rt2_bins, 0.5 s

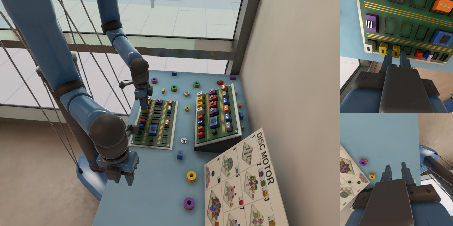R 323 -419 189, 0 0 -100, -100 1 0, 30. L 246 25 60, 1 0 -100, 8 -100 0, 25. Base. Camera 513 -674 761, -14 69 -72, 98 19 0

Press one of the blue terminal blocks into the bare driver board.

0 128 128 128 128 128 128 174 138 170 150 128 128 128 187 128 128 128
